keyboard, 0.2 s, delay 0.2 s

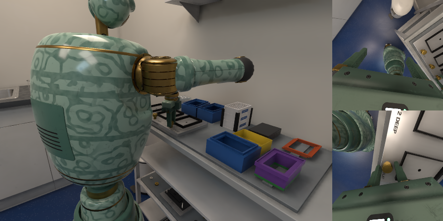R 28 343 803, 1 100 1, 44 -2 90, 36. L -347 181 1095, 0 100 1, 96 0 -27, 110. Base. Camera 400, 0 33 94, 100 -1 0

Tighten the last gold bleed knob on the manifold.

R> a1 s1 q24
